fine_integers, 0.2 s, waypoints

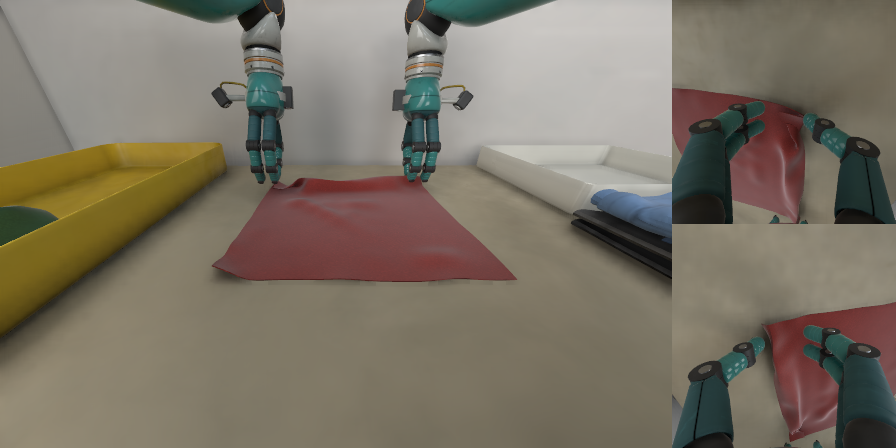R 623 -143 32, -17 0 -99, -99 0 17, 43, tips 0 -30 145, 12 29 146, -12 29 146. L 598 113 37, -21 0 -98, 98 0 -21, 42, tips 0 30 145, 12 -29 147, -12 -29 147. Base. Head 0 29. Camera 187 0 158, 88 0 -48, 0 -100 0
62265,-14273,3235,21307,-21293,-1805,4259,0,-3035,14547,1152,2934,14645,-1151,2932,14633,59778,11285,3732,-21082,-21127,2205,4221,0,3028,14534,1152,-2880,14680,-1151,-2926,14669,0,0,0,16,4998

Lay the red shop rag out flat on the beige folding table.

62319,-14271,3533,21330,-21317,-1761,4247,0,-3081,14537,1152,2946,14638,-1151,2945,14627,59832,11282,3980,-21107,-21150,2161,4256,0,3040,14531,1151,-2893,14673,-1151,-2909,14673,-1,1,0,16,5015
